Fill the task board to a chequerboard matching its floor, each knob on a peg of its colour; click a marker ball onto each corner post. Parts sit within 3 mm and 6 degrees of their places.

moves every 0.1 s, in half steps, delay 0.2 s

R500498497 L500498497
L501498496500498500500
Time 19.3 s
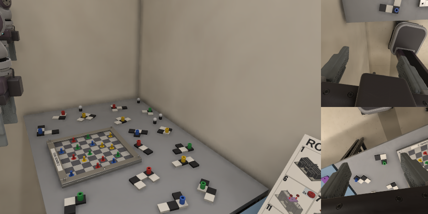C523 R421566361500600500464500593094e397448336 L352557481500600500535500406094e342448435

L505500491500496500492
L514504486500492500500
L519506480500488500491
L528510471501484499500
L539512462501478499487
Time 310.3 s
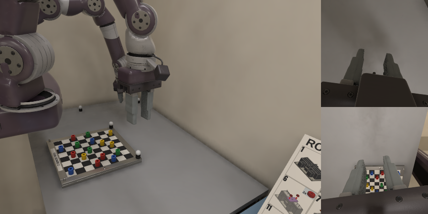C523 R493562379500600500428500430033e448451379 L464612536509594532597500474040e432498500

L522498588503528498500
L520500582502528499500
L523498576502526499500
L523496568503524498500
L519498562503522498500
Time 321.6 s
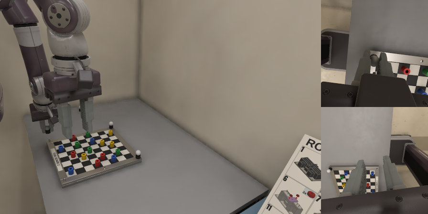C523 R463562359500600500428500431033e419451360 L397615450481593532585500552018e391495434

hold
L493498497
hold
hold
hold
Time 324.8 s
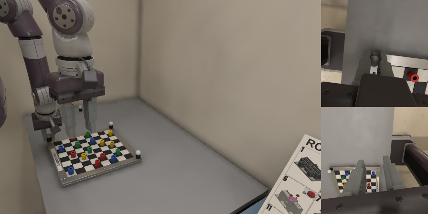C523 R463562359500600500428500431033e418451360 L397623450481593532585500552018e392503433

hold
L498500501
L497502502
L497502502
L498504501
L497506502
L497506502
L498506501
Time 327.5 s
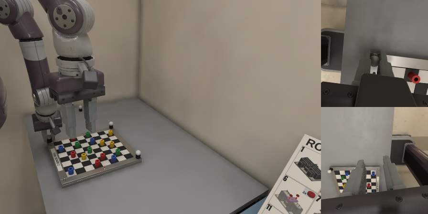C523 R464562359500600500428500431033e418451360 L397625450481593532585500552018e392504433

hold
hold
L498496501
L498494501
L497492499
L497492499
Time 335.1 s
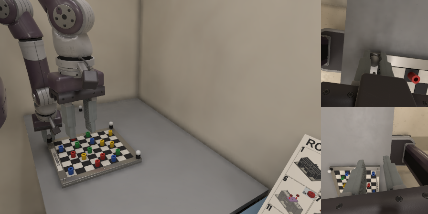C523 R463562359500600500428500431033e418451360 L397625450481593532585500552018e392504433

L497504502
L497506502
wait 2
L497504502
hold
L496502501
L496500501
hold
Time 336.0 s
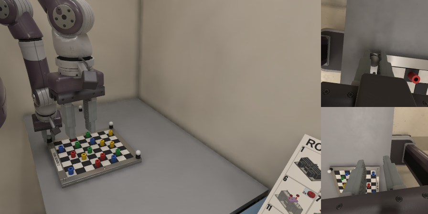C523 R463562359500600500428500431033e418451360 L397625450481593532585500552018e392504433

L497498499
hold
hold
L497496499
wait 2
L498498501
hold
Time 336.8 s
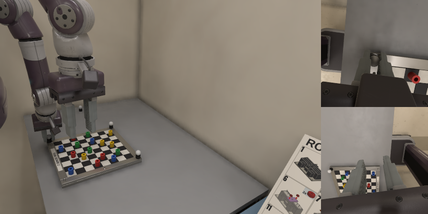C523 R463562359500600500428500431033e418451360 L397624450481593532585500552018e392504433

hold
L500498500
L500494500
L497490499
L497488499
L497486499
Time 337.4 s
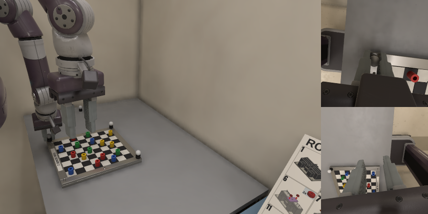C523 R463562359500600500428500431033e418451360 L397624450481593532585500552018e392503433

L497482499
L498482501
L498484501
L498486501
L499488503
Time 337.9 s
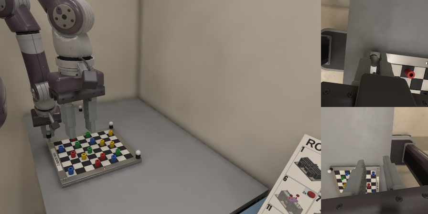C523 R463562359500600500428500431033e418451360 L397619450481593532585500552018e390499433

L499490503
L500494500
hold
hold
hold
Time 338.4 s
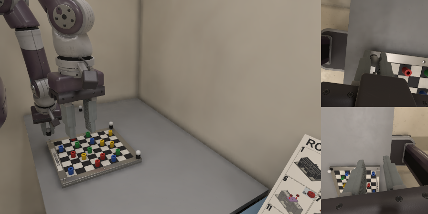C523 R463562359500600500428500431033e418451360 L397617450481593532585500552018e389497433

L497502502
L498506501
L500508500
L499510498
L497510499
L498510501
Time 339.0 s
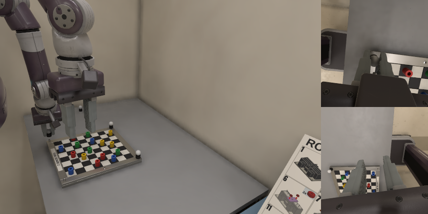C523 R463562359500600500428500431033e418451360 L397619450481593532585500552018e390498433

L498508501
L497506502
hold
hold
L497500499
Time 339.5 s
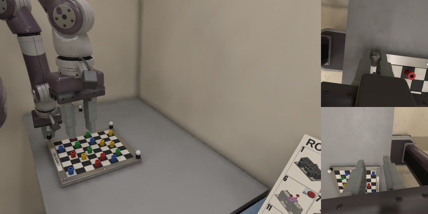C523 R463562359500600500428500431033e418451360 L397621450481593532585500552018e391501433

hold
hold
L498500501
L498502501
hold
L499504498
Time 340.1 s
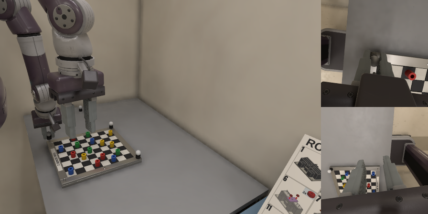C523 R463562359500600500428500431033e418451360 L397622450481593532585500552018e391501433

L499506498
L497506499
L497506499
L497506499
L498506501
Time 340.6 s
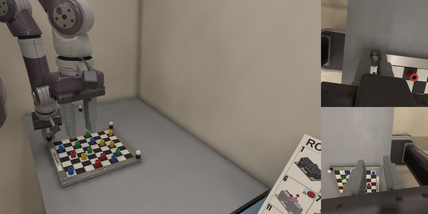C523 R463562359500600500428500431033e418451360 L397623450481593532585500552018e391503433

L498506501
L498504501
L498504501
L498506501
L498508501
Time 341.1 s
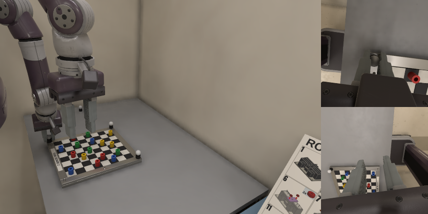C523 R463562359500600500428500431033e418451360 L397625450481593532585500552018e392504433

L498510501
L498512501
L499514503
L499516503
hold
hold
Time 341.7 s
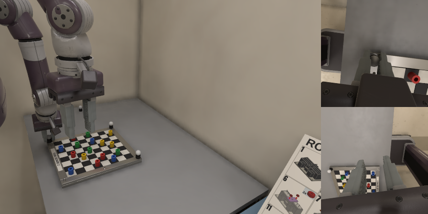C523 R463562359500600500428500431033e419451360 L397625450480593533585500552018e392504433

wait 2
L497516502
L497514502
L497512502
L496510501
L497508499
L497506499
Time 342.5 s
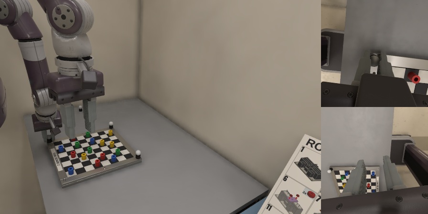C523 R463562359500600500428500431033e418451360 L397625450481593532585500552018e392504433

L497504499
hold
L499502498
hold
L499500498
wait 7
L499498498
hold
hold
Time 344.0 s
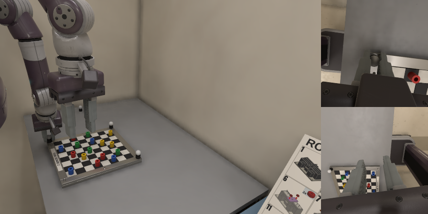C523 R463562359500600500428500431033e418451360 L397625450481593532585500552018e391504433

L498498501
hold
L498496501
hold
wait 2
L497496499
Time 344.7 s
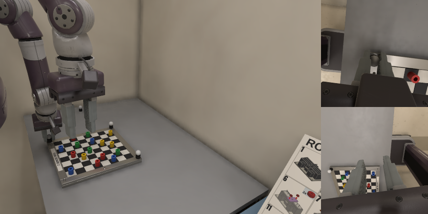C523 R463562359500600500428500431033e418451360 L397624450481593532585500552018e391504433

L499494498
L497492499
L498490501
L498488501
L498488501
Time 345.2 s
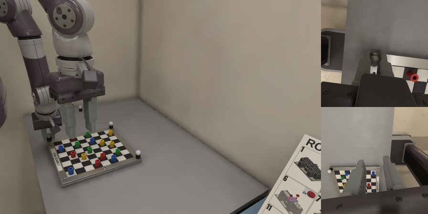C523 R463562359500600500428500431033e418451360 L397623450481593532585500552018e391503433

L497490499
L497492499
hold
hold
L498500501
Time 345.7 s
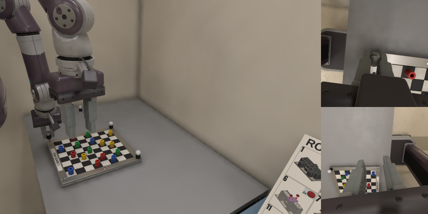C523 R463562359500600500428500431033e418451360 L397620450481593532585500552018e390500433

L500502500
L500504500
L498504501
L498506501
L498506501
L497506499
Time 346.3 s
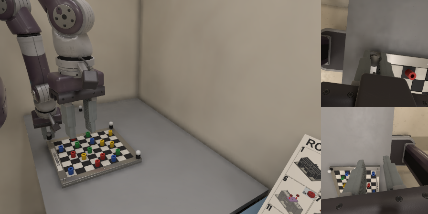C523 R463562359500600500428500431033e418451360 L397622450481593532585500552018e391501433

L497508499
L500506500
L500504500
L498504501
L498506501
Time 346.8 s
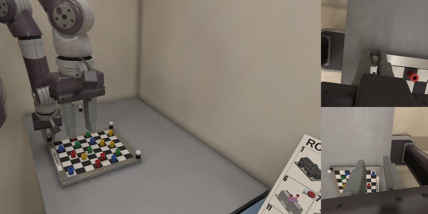C523 R463562359500600500428500431033e418451360 L397624450481593532585500552018e391503433

L498504501
L498504501
hold
L499504503
L499506503
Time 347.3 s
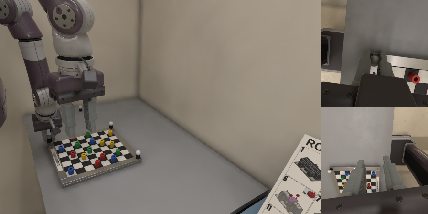C523 R463562359500600500428500431033e418451360 L397625450481593532585500552018e391504433

L498508501
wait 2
L498506501
hold
L498504501
L498502501
hold
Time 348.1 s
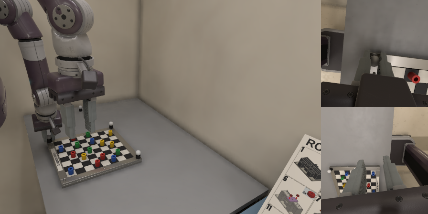C523 R463562359500600500428500431033e418451360 L397625450481593532585500552018e392504433

L498500501
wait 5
L498498501500500500509
hold
L498498501500500500509
L498498501500500500509
hold
hold
L498496501
hold
L500494500500500500509
hold
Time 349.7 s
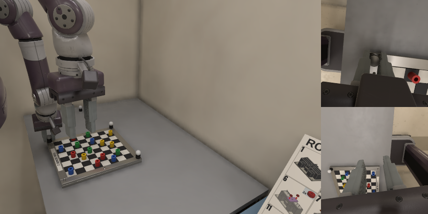C523 R463562359500600500428500431033e418451360 L397625450481593532585500552019e391504433

L498494501500500500509
L498496501
L497496499
hold
L498498501
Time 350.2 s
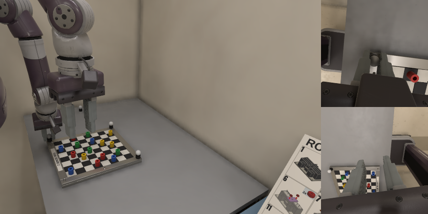C523 R463562359500600500428500431033e418451360 L397624450480593532585500552019e391503433

hold
hold
L497500499502500499490
hold
L498498501499500498491
L498496501499500498491
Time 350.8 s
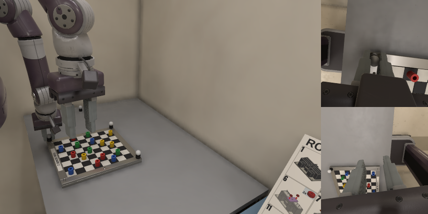C523 R463562359500600500428500431033e418451360 L397624450481593532585500552018e391503433

L498492501500500500491
L497490499
L497490499
L497490499
L497492499
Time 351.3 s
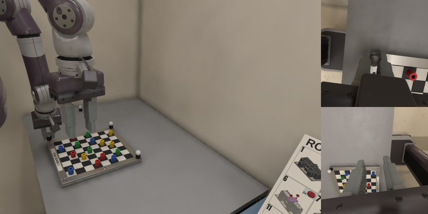C523 R463562359500600500428500431033e418451360 L397622450481593532585499552018e390502433

L499494498
hold
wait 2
L498500501
L499500503
L499502503
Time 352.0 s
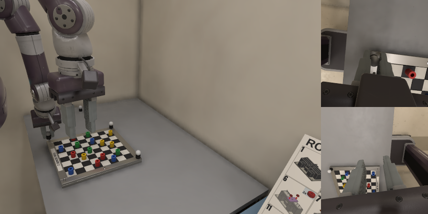C523 R463562359500600500428500431033e418451360 L397621450481593532585500552018e390500433

hold
L497502502
hold
hold
L498500501
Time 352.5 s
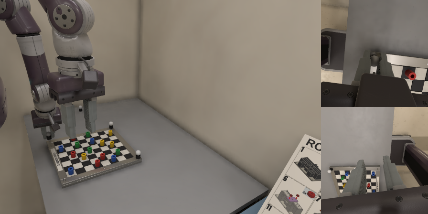C523 R463562359500600500428500431033e418451360 L397621450481593532585500552018e390501433

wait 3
L500500500
L500502500
L498504501
L498506501
L498506501
L497506499
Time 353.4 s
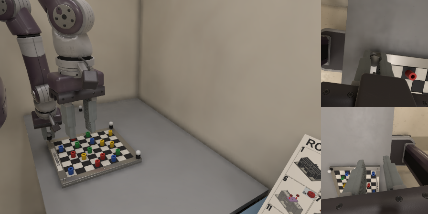C523 R463562359500600500428500431033e418451360 L397622450481593532585500552018e391502433

L499506498
L498506501
L499506503
L498504501
L498504501
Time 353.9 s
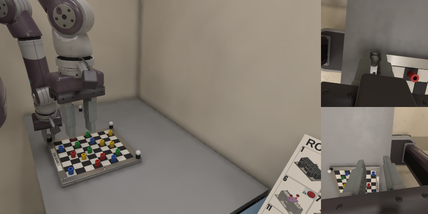C523 R463562359500600500428500431033e418451360 L397624450481593532585500552018e391504433

L498506501
L497506502
L497508502
L498510504
hold
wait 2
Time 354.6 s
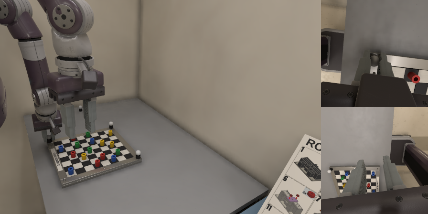C523 R463562359500600500428500431033e418451360 L397625450481593532585500552018e391504433

L498508501
hold
L498506501
L498504501
hold
L498502501
hold
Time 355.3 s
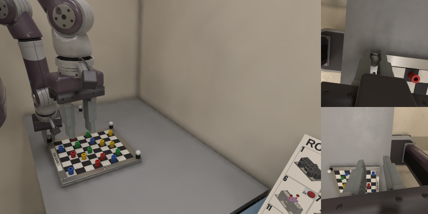C523 R463562359500600500428500431033e418451360 L397625450481593532585500552018e391504433

hold
L497502499500500500509
hold
L498502501499500498509
L498502501499500498509
L497502499500500500509
L497502499500500500509
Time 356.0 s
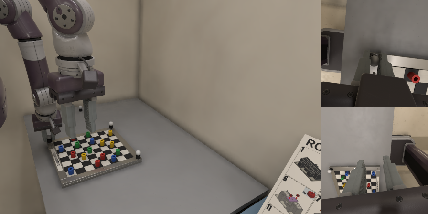C523 R463562359500600500428500431033e418451360 L397625450481593532585499552019e391504433

L498502501498500501509
L498502501498500501509
hold
hold
L498500501
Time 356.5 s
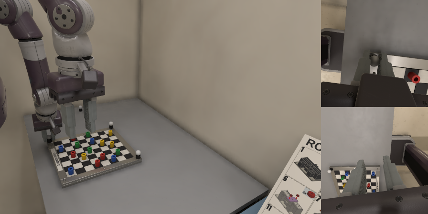C523 R463562359500600500428500431033e418451360 L397625450481593531585500552019e391504433

L497500502
hold
L497498502
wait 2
L497496502
hold
L497494502502500499509e506496498
Le506494498
L498496501500500500509
hold
